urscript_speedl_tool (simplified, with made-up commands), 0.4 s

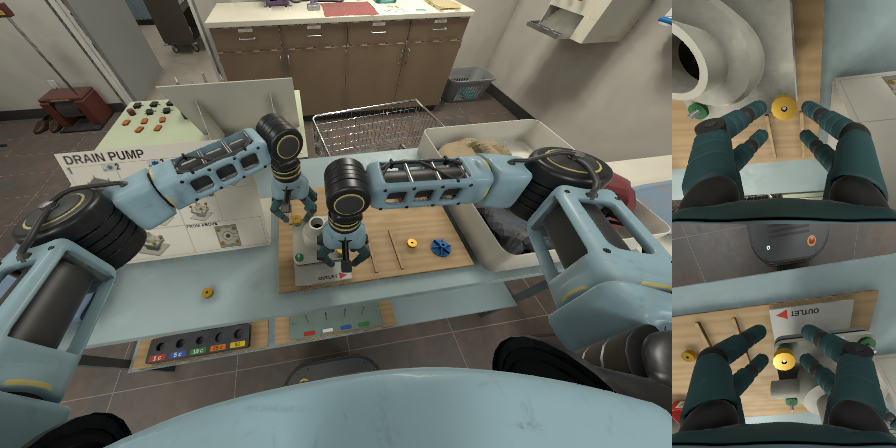R 15 465 242, 0 100 0, -100 0 -3, 35, tips 19 -26 131, 19 26 131, -19 26 131, -19 -26 131. L -104 465 367, 0 100 0, -100 0 -3, 35, tips 19 26 131, 19 -26 131, -19 -26 131, -19 27 131. Base. Head -9 54. Camera 585, 0 82 58, 100 0 0

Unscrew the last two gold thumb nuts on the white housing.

right: speedl(in_tool([0.000, 0.000, 0.002, 0.00, 0.00, 0.00]), a=5)
right: rq_move(189)
right: set_thumb([0.000, 0.012, 0.000])
right: set_index([0.000, -0.014, 0.000])
right: set_middle([0.000, -0.011, 0.000])
right: set_ring([0.000, 0.010, 0.000])
left: speedl(in_tool([-0.001, 0.002, 0.002, 0.00, 0.00, -0.02]), a=5)
left: rq_move(191)
left: set_thumb([0.000, -0.017, -0.001])
left: set_index([0.000, 0.014, 0.000])
left: set_middle([0.000, 0.015, 0.000])
left: set_ring([0.000, -0.015, 0.000])
set_base([0.000, 0.000, 0.000])
set_head([0.00, 0.00])
